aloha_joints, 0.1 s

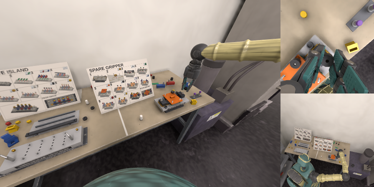R joints 143 50 41 110 -62 -77 -100, 676 -315 127, 0 0 -100, -61 -79 0, 21. Torso joints 502. Base. Camera 136 1 502, 78 1 -63, 1 -100 0
[2.491, 0.880, 0.712, 1.918, -1.086, -1.338, -1.747, 0.19, 0.502, 0.000, 0.000, 0.000]

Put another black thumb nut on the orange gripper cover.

[2.476, 0.906, 0.768, 1.964, -1.104, -1.366, -2.041, 0.00, 0.503, 0.000, 0.000, 0.000]
